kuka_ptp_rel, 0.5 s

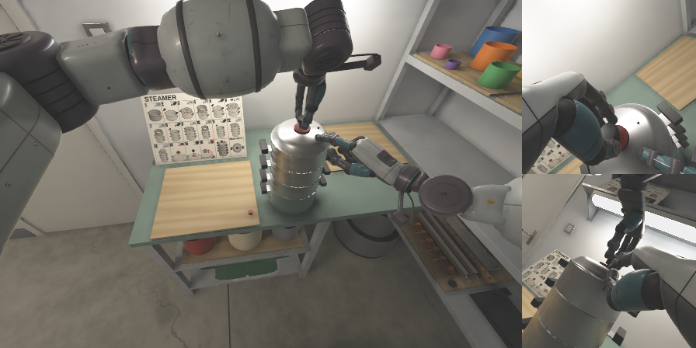R joints 70 90 -79 132 -62 -22 135, 587 -281 265, 63 37 -69, 60 34 73, 0, tips 44 96 117, 41 141 147, 7 50 81. L joints 113 11 -86 100 57 -89 80, 680 -206 360, 0 1 -100, -99 14 0, 26, tips 21 -34 154, 34 -79 155, 9 -81 155. Torso joints 496. Base. Head -8 47. Camera 183 -13 683, 68 -9 -73, -14 -99 0

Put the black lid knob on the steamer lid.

R: PTP_REL {A1 -0.18, A2 0.02, A3 -0.16, A4 -0.22, A5 -0.99, A6 -0.03, A7 0.96}
R: SET_index({index_x -0.3, index_y -5.2, index_z 1.4})
L: PTP_REL {A1 -0.65, A2 4.56, A3 0.20, A4 -0.80, A5 9.16, A6 16.87, A7 -28.59}
L: GRIP(11.0)
L: SET_thumb({thumb_x -0.5, thumb_y 2.0, thumb_z 1.0})
L: SET_index({index_x -0.7, index_y -1.2, index_z 0.1})
L: SET_middle({middle_x 0.3, middle_y -1.1, middle_z 0.9})
SET_torso({t1 1.0})
